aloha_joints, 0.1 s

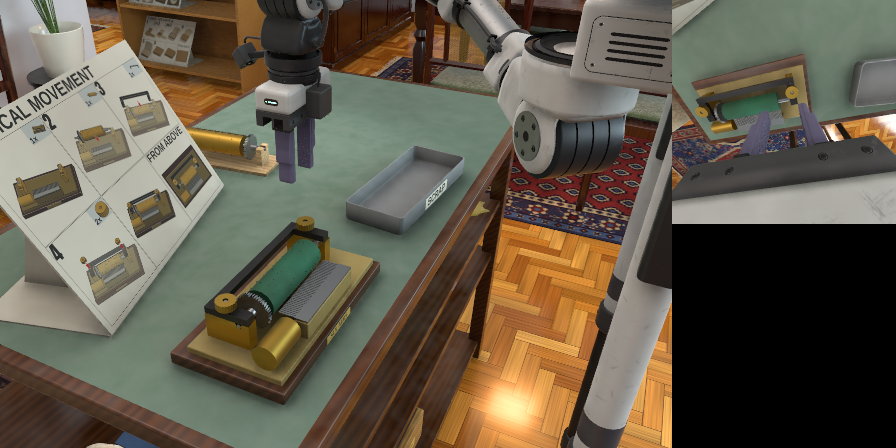R joints 49 110 -70 129 -63 92 82, 555 122 1022, 0 1 -100, 2 -100 -1, 40. Torso joints 605. Base. Camera 172 767 1391, 38 -76 -52, -89 -45 0
[0.862, 1.913, -1.229, 2.252, -1.091, 1.598, 1.435, 0.36, 0.605, 0.000, 0.000, 0.000]

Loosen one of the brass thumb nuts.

[0.865, 1.914, -1.230, 2.252, -1.091, 1.598, 1.440, 0.36, 0.605, 0.000, 0.000, 0.000]
